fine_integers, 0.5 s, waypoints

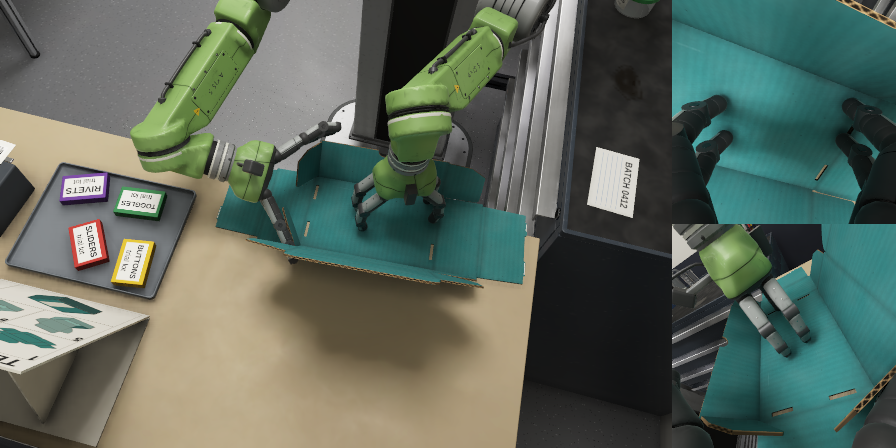R 525 -56 77, -13 94 -32, 90 -2 -43, 126, tips 19 -101 127, 18 111 120, -18 104 128, -18 -102 129. L 490 58 17, 1 0 -100, -40 92 0, 101, tips 19 59 147, 18 -58 146, -18 -58 147, -18 60 146. Base. Camera 964 71 841, -45 -11 -88, -27 96 2
52453,-5647,7704,-15901,-11324,-6534,12610,1859,-10072,12705,1842,11135,11980,-1842,10381,12793,-1842,-10196,12877,49044,5828,1664,-6347,30639,-34,10098,1878,5882,14662,1842,-5816,14629,-1842,-5804,14683,-1842,5974,14629,0,0,0

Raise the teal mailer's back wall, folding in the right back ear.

50516,-6639,4914,-13796,-13735,-8198,12610,1859,-10099,12679,1842,10255,12502,-1842,10080,12673,-1842,-10271,12889,48795,5842,743,-6159,30820,-26,9845,1777,5777,14663,1842,-5720,14722,-1842,-6004,14683,-1842,5274,14829,-14,-8,2
